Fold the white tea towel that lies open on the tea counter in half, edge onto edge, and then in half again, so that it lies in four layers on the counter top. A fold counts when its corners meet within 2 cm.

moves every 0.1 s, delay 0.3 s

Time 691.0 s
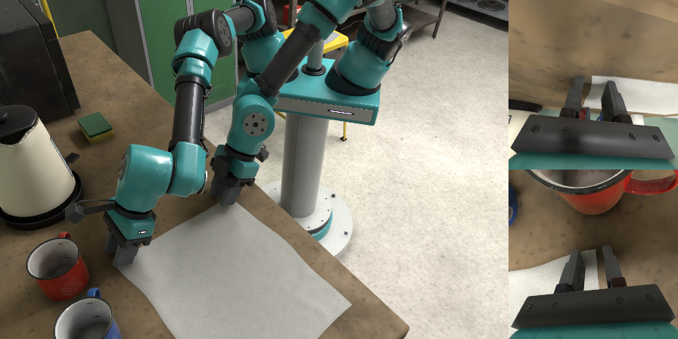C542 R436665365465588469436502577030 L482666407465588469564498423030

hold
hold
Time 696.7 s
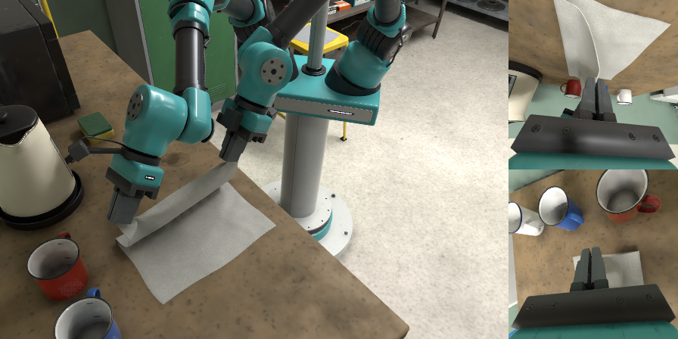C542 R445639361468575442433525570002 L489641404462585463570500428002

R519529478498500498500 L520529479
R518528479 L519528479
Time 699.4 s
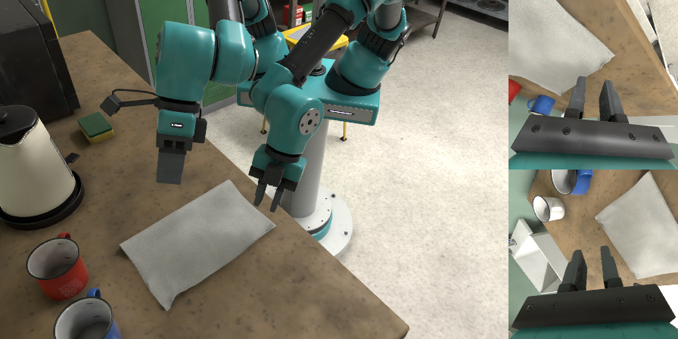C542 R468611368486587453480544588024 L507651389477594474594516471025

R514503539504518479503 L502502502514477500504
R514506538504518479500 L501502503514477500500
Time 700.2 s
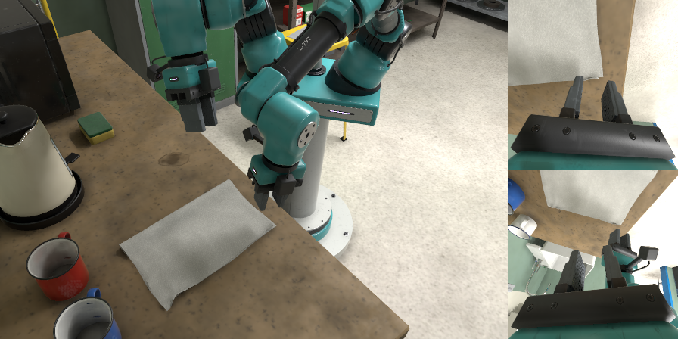C542 R478613399518591462546526585030 L508653392484599501590514540030

R506550519502508490500 L500506502507489500500
R506547518502508491500 L500505501506490500500
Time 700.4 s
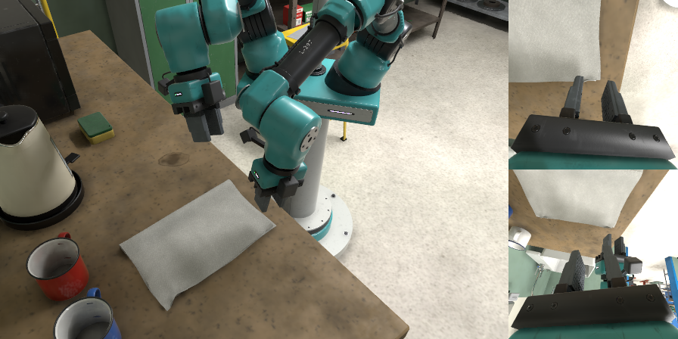C542 R480623404523590462554521581030 L508654392483598505586512549030

R505542515502507492500 L500505501505491500500
R504532512501505493500 L501504501505493500500
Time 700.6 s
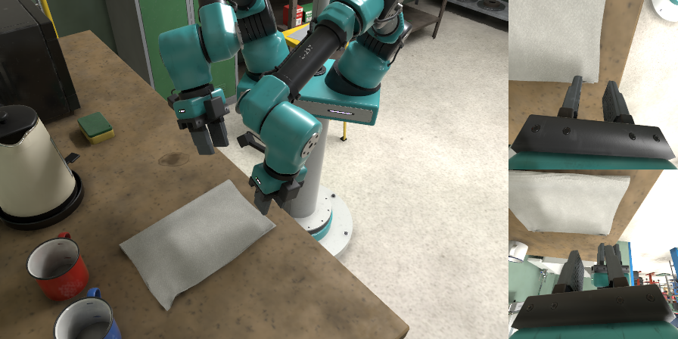C542 R482634408528588462561515578033 L508655392483598509582509557033

R503524509501504495500 L500503501504495500500
R502513505
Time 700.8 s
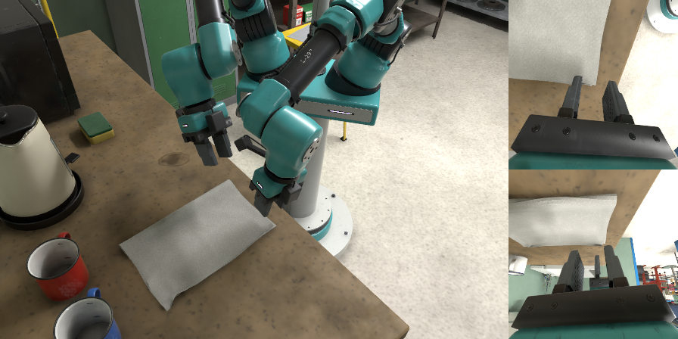C542 R483645412531587461566509574033 L508656392482598512577506563033

R500504501500501499500
R500500500
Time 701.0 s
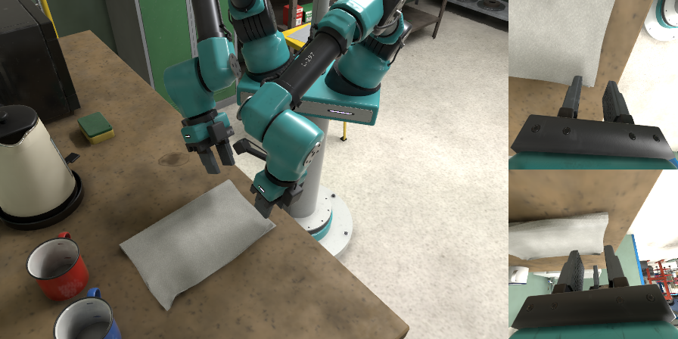C542 R484652415535585461570505572033 L508657393481597514573504568033

hold
hold
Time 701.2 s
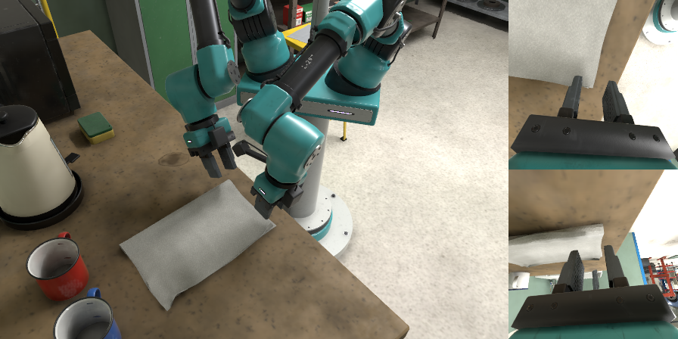C542 R484655416535585461571503570033 L508658393481597516572503570033

hold
R503506499500501500500 L498506502500501500500
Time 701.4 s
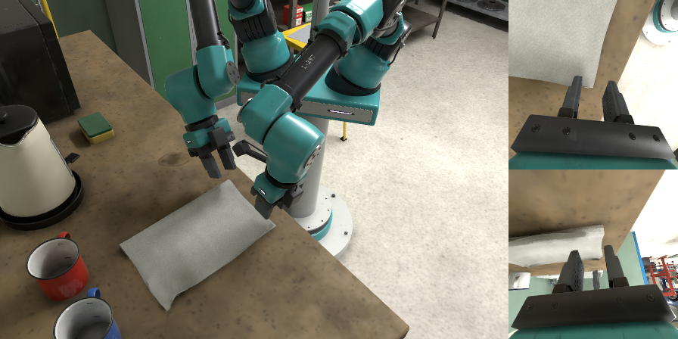C542 R484655416536585460572503570033 L508658393481597516572503569033

R508517497500503501500 L495517504500503500500
R511524497500505501500 L494524506500504500500
R511523497500505500500 L495522506500504500500
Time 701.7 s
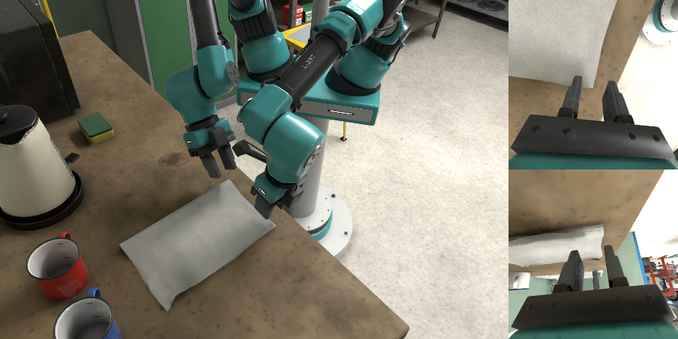C542 R484655416536585460572503570033 L508658393481597516572503569033

R507516497500503500500 L496516504500503500500
R504509498 L498509502
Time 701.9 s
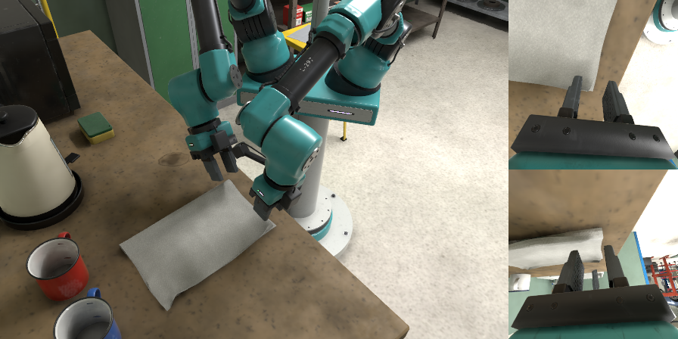C542 R486659415534585460573503568033 L507661394481597516573503568033

R502505499 L499505501
hold
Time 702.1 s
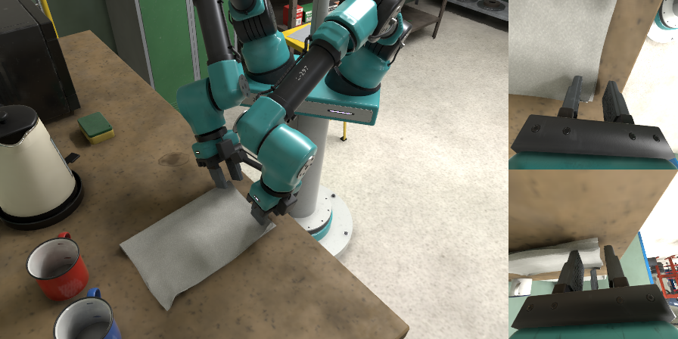C542 R488664415533585458576503565033 L506666395482597517575503566033

hold
R501504500 L500504501
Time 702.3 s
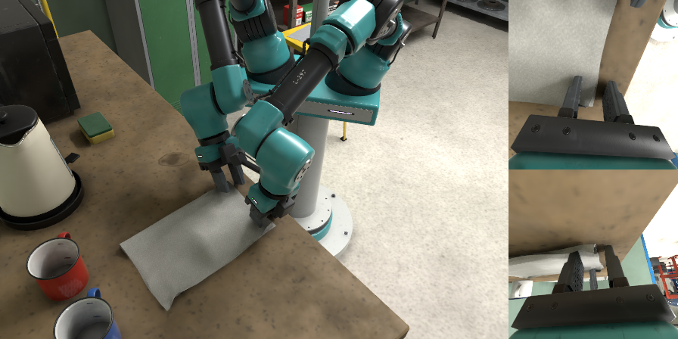C542 R489665414532585458576503565033 L505667395482597516576503565033

hold
hold
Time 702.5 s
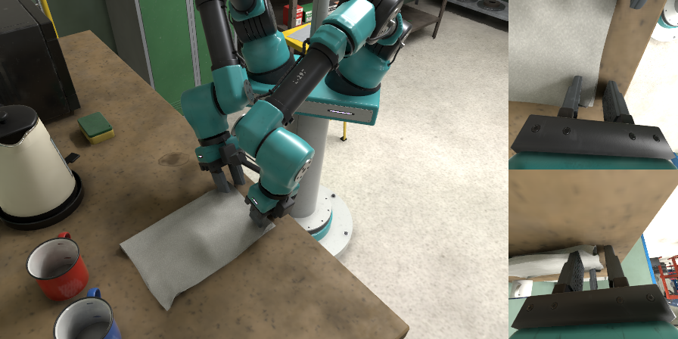C542 R489665414532585458576504565033 L505667395482597516576503565033

R501504500500500499467 L500504501501500500467
hold
hold
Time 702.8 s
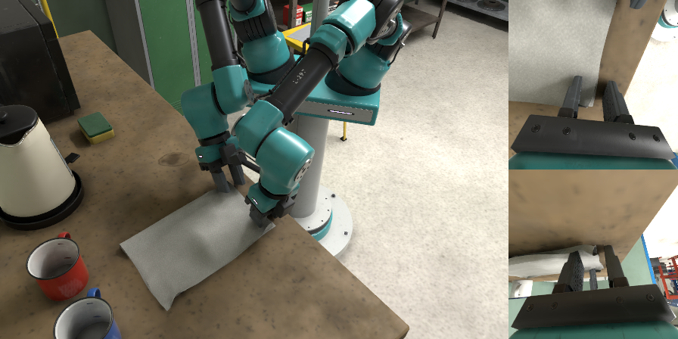C542 R489665414532585458576504565033 L505667395482597516576504565033

hold
hold
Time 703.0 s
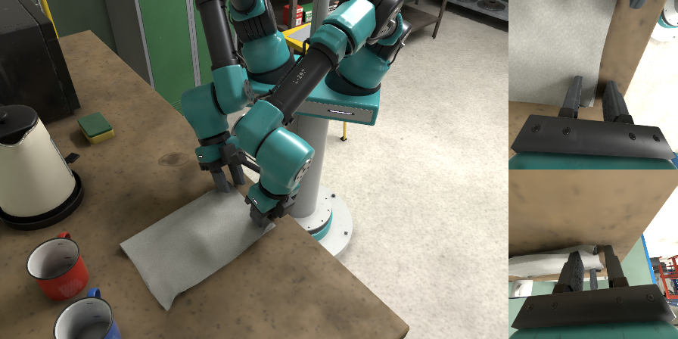C542 R489665414532585457576504564028 L505667395482597516576504565027

hold
R501505501501500500500
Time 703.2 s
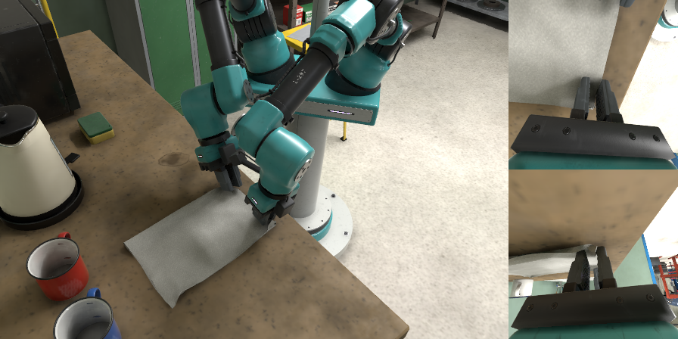C542 R489665414532585457576504564011 L505667395482597516576504565010

hold
R501500501 L501500501
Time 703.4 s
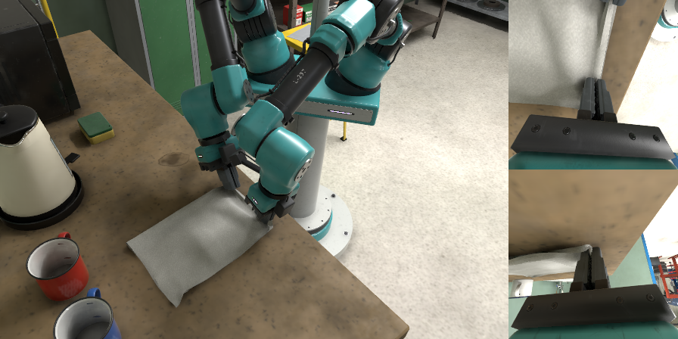C542 R489665414532584457576504564002 L505667395482597516576504565003

R502493501 L502493502
R504480502 L505481504499500501500
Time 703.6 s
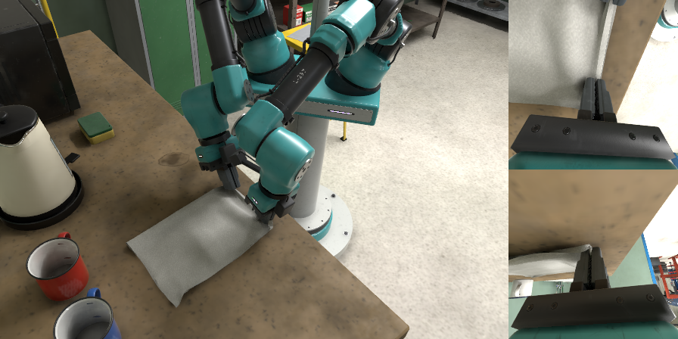C542 R489665414532585457576504564002 L505667395482597516576504565003

R507468505501500499500 L509468506496500504500
R510462506 L513461508494500506500
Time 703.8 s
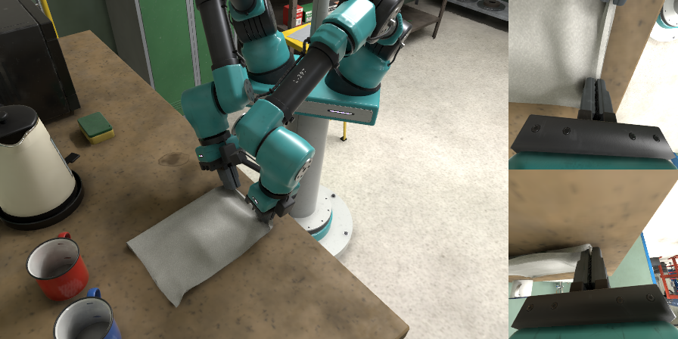C542 R489665414532585458576504564002 L506667395482597517576503565002

R512461507501500499500 L515461510493501507500
R512463507501500498500 L516463510493501508500
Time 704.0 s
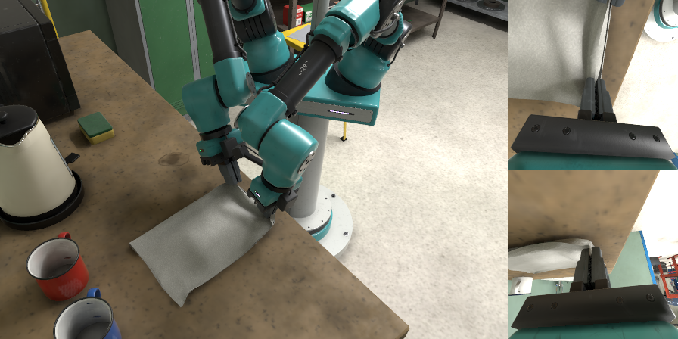C542 R490659415532585458576503564002 L507662397480597515576505565002

R510467506 L515468509494500507500
R509473504 L512473507496500505500
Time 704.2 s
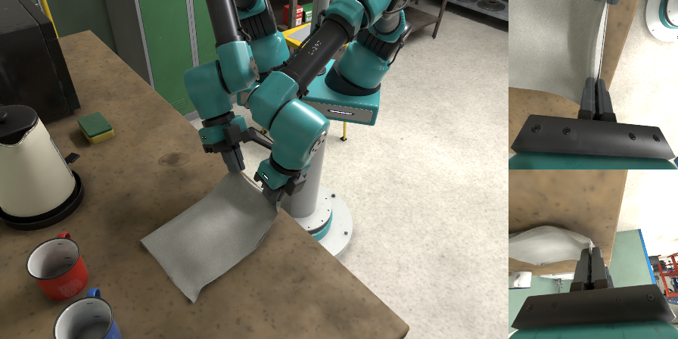C542 R493651416533585458577502564002 L510653398476596510576512564002

R507481503501500499500 L508480506497500504500
R504488502 L506488504498500503500
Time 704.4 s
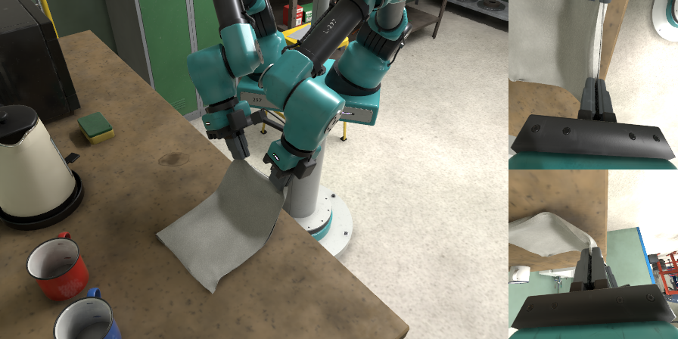C542 R495643418534585459577501564002 L513646401470595505575520563002

R501495501 L503495501
hold
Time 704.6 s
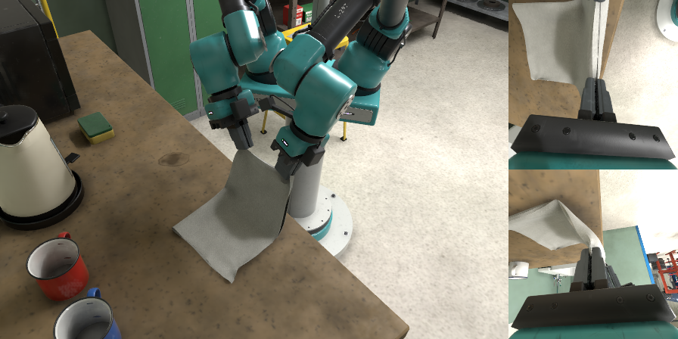C542 R497638419534585459577500564002 L515640402467594503574524562002

R500500500
hold
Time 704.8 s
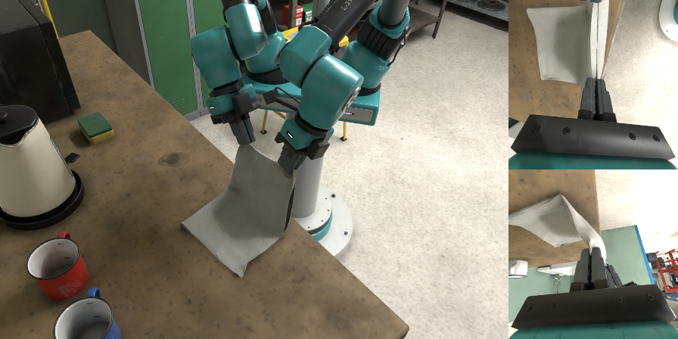C542 R497636419534585460577499564002 L517638403465594501574527562002

R499500498500499500500 L499500499
R495500492500497500500 L495499493500497500500
R490500485500495500500 L491499486500494500500
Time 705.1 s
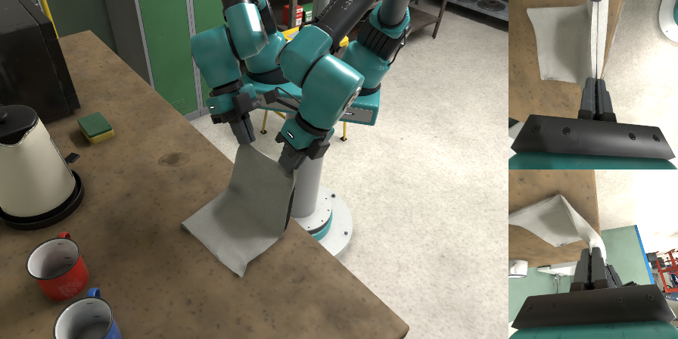C542 R498636419534585460577499564002 L517638403465594501574527562002

R485499476500492500500 L487499478501492500500
R481498469500489500500 L484499471502490500500
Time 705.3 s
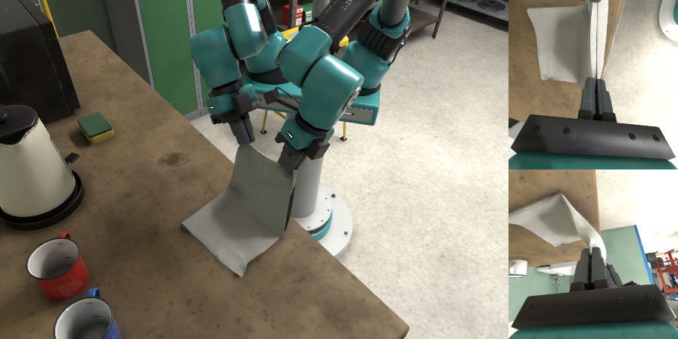C542 R497636418535585460576500565002 L516638402465594501573526562002

R479501467500488500500 L482501470502489500500
R479504469499490500500 L482504471501490501500
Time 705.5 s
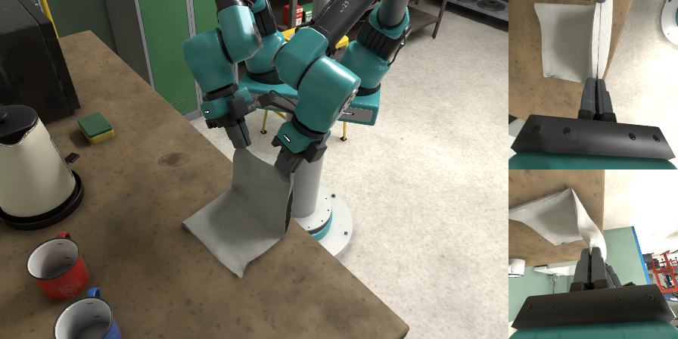C542 R495636414537585462573500568002 L514638399465594500570526566002

R480514473499494500500 L482513474499494501500
R480523475 L481523476497498502500
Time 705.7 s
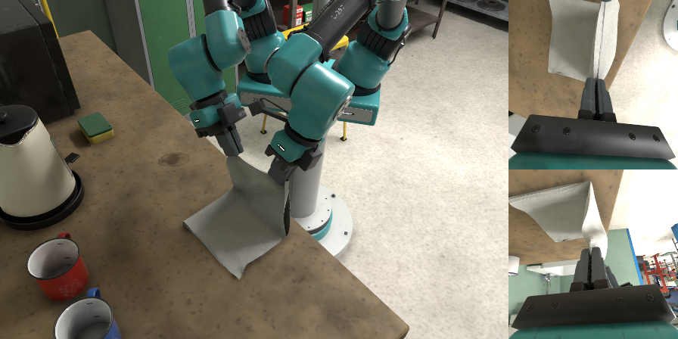C542 R490635407540585465566499575002 L510638392466594499565525572002

R480528477 L480528478497500503500
R480528479 L481528478497500503500
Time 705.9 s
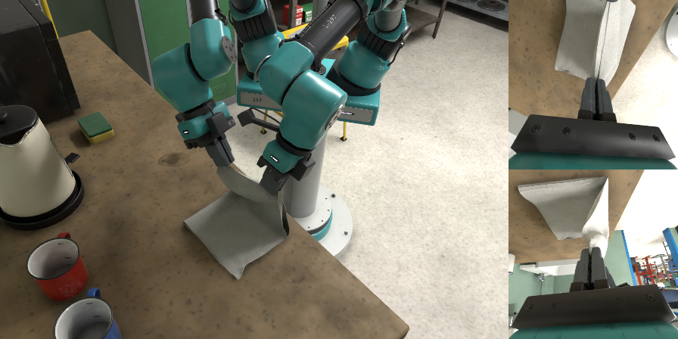C542 R486637400542585467561500579002 L507639386465594497559525577002

R480530479 L481529478497500502500
R482529480 L483528480497499502500
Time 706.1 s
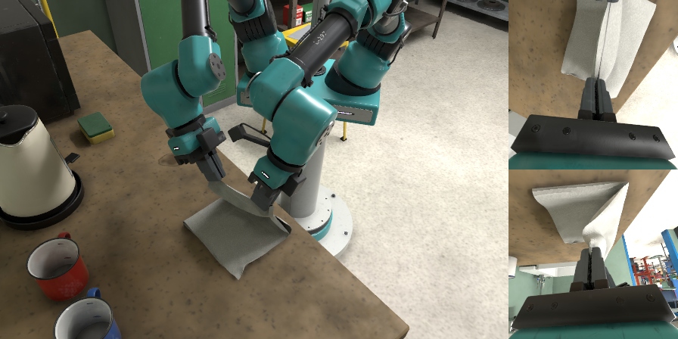C542 R482642395543585468560500580002 L502644381464593495559527576002

R485527482 L485526482497499502500
R488522486 L488520486498500502500
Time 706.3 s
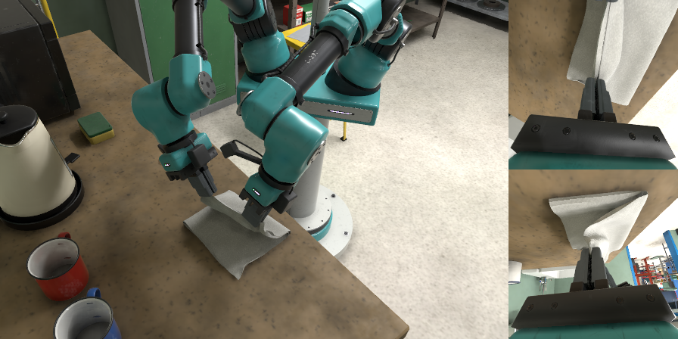C542 R478649390543585468560500580002 L498651376462592493558529576002

R491518490 L491515490498500501500
R494512494500500500518 L494511494499500501518
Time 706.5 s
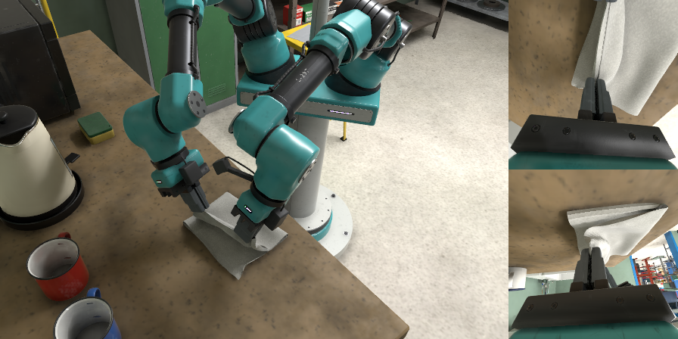C542 R474655386543585468560500580002 L494657372461592491557532576002

R497506497 L497505497
hold
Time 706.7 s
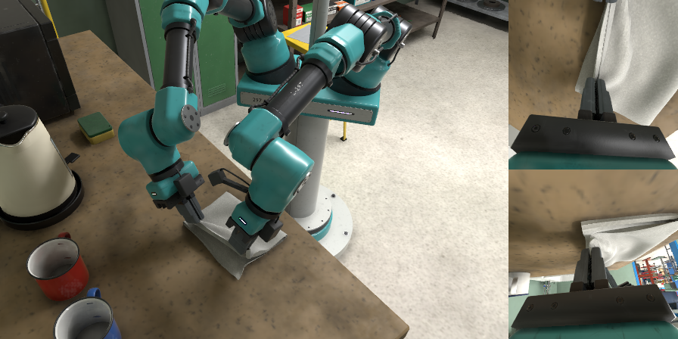C542 R472660383543585468560500580002 L492661369460591490557533575002

R500500500 L500499500
hold
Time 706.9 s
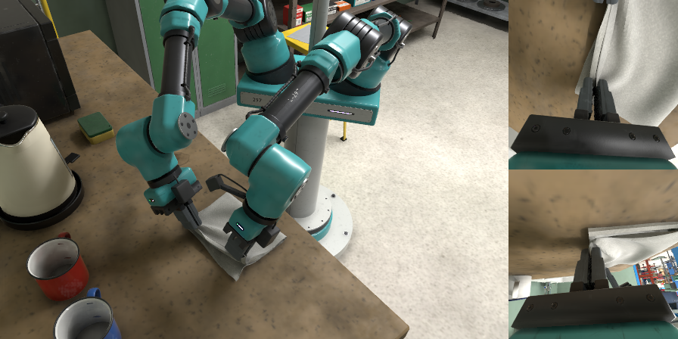C542 R471662382543585468560500580007 L491663368459591490557534575012

hold
R500498500 L500498500
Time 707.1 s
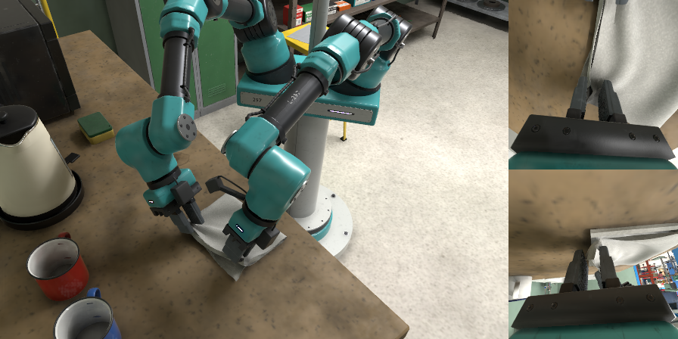C542 R471662382543585468560500580020 L491663367459591490557534575020

R500488501 L501488501
R499476504500500500510 L503476502500500500511
R496466512 L510466506
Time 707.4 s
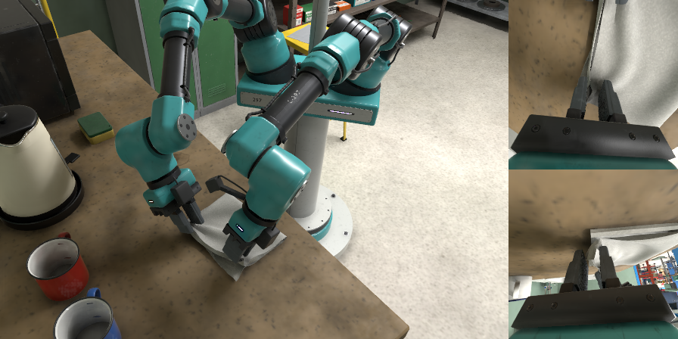C542 R471662382543585468560500580020 L491663367459591490557534575020

R492462520500500500525 L519462511500500500526
R489460529 L528461516
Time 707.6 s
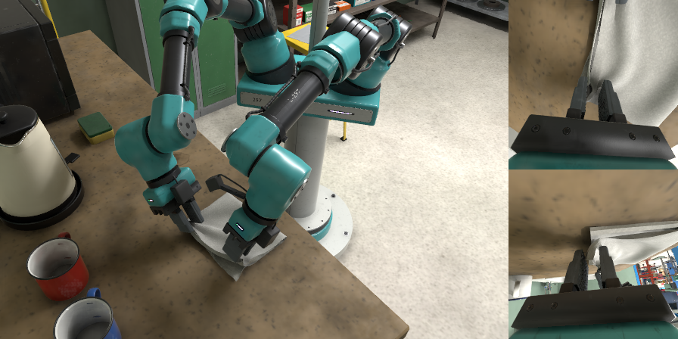C542 R471660382543585468561500580020 L491661368459591490557534575020

R487466535500500501522 L532467518500500500522
R487474536 L533474519
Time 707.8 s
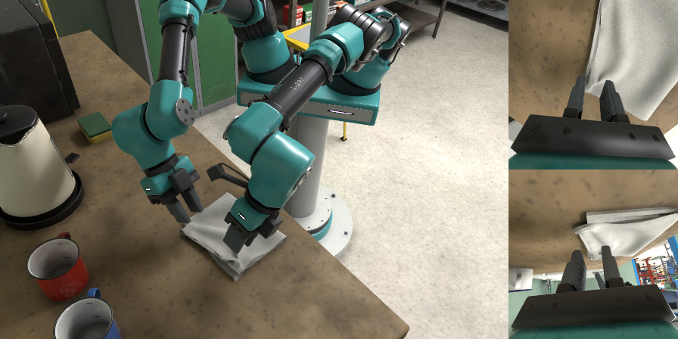C542 R470653384542585468561500580030 L493654369459591490557534575030

R488481534501500500515 L531481518500500500515
R489487529 L526487515
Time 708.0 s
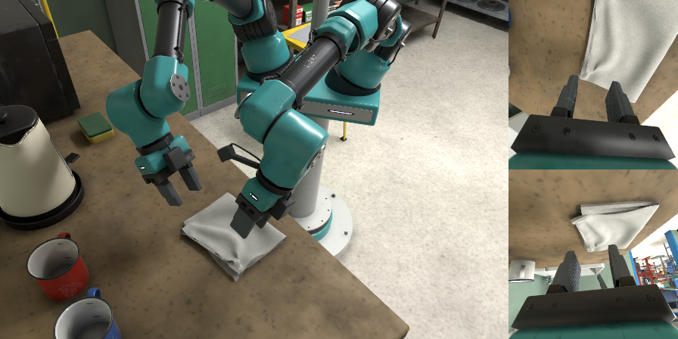C542 R467644390542585467561500579047 L499645372459591489557534575047

R491492522 L520492512
R496497512 L512497506
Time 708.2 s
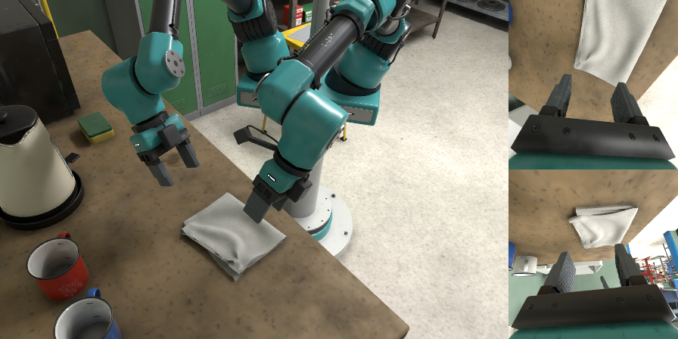C542 R464638398542585467561501579061 L506639376459591489557535575061

R499499504500500500500
L500501500
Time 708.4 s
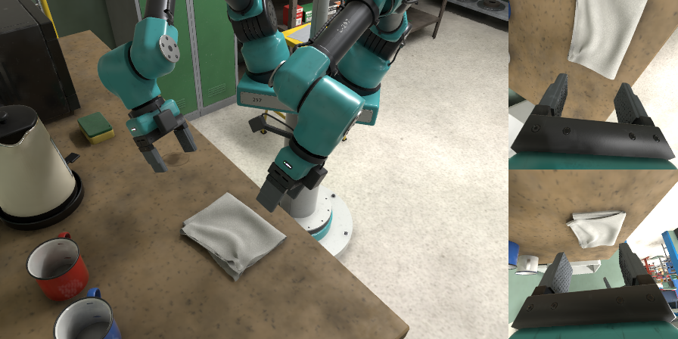C542 R461635405542585468561500579071 L512636380459590489557535575070

hold
R501500497500500500486 L498500499500500500486
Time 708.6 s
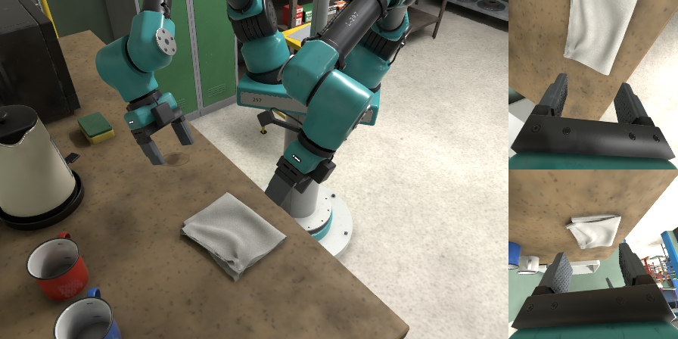C542 R460634408542585468561500579071 L515635382459590489557535575070

R503501488500501500500 L492501493498500499500
R506504477500502500465 L484504486496501499471
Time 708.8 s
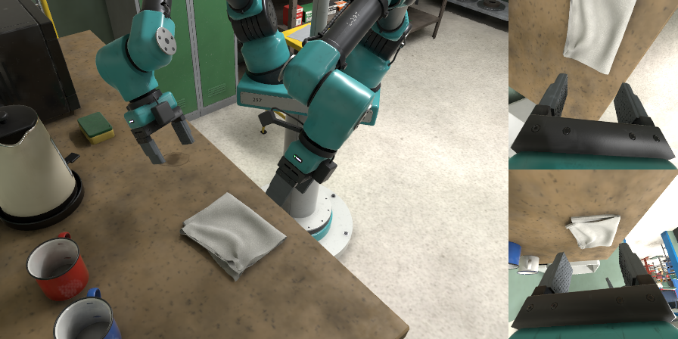C542 R460634408542585468561500579071 L515636382459591489557535575070

R508510466500504500500 L476511480494502498500
R509517459500504500463 L472517476493502498469
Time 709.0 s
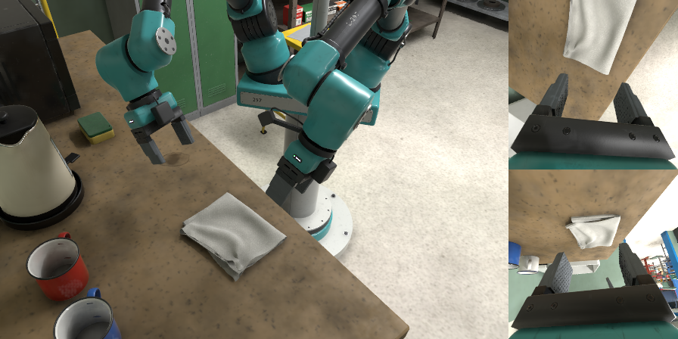C542 R460634407542585468561500579071 L514635382459591489557535575064

R509526458500504500500 L470526476493502498500
R509531462500504500473 L473532478493501498479
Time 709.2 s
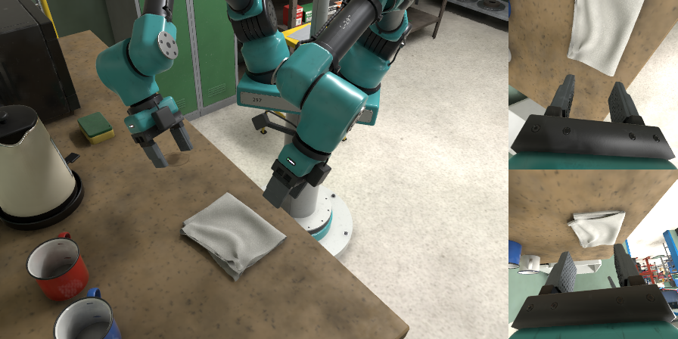C542 R462635402541585467562500578053 L511636379460591487558536573047

R508534468500504500500 L477535481494501498500
R506532475499503500483 L483532485496501499489
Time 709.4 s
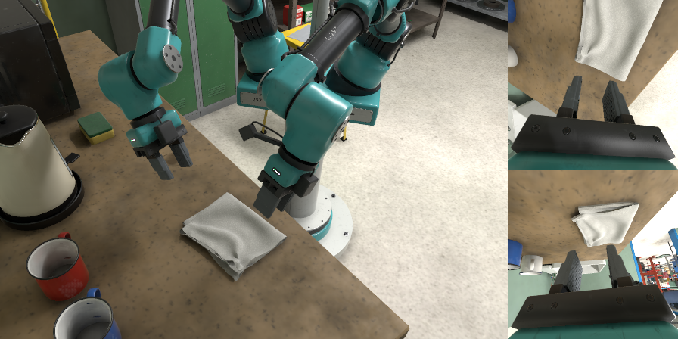C542 R464638394540585466564500576035 L505640373461591483560539570029

R504527481499502500500 L487528489497501500500
R503521486 L491522492497500500500
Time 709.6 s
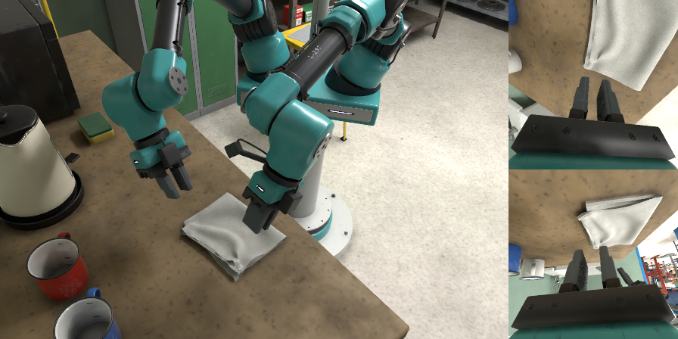C542 R466645385539585465567500575017 L499647368463590479561541568011

R502511493500501500500 L495511496
L498503498
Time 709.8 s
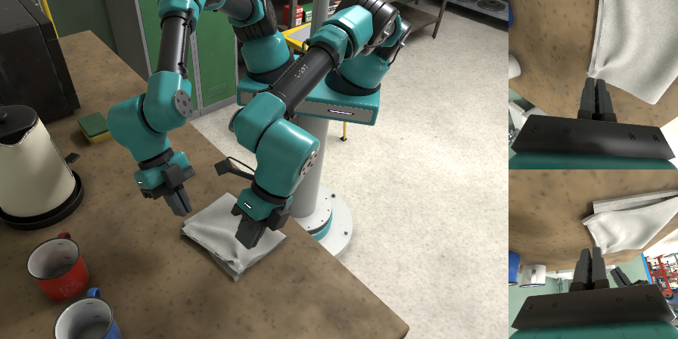C542 R468652380539585464568500573000 L495654365463590477562542566000

hold
hold
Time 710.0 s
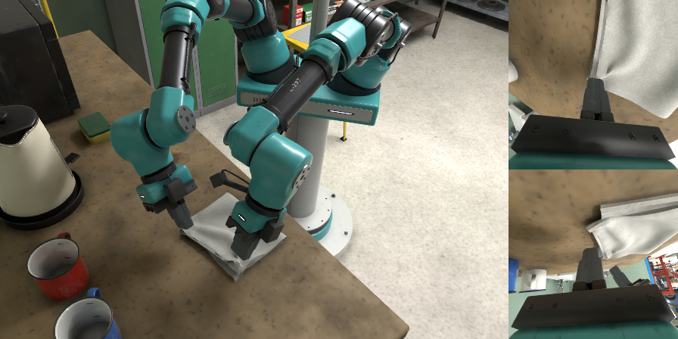C542 R468657377538585464569500573000 L493659363463590475562543565000

R500502500 L500502500
R499510501 L497509498
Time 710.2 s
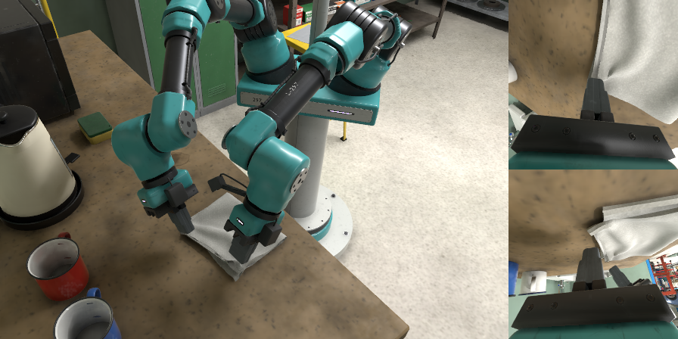C542 R469658376538585464569500572000 L493660363463590475562544565000

R499517502499500500500 L495516497500501500500
R500519502 L494518497
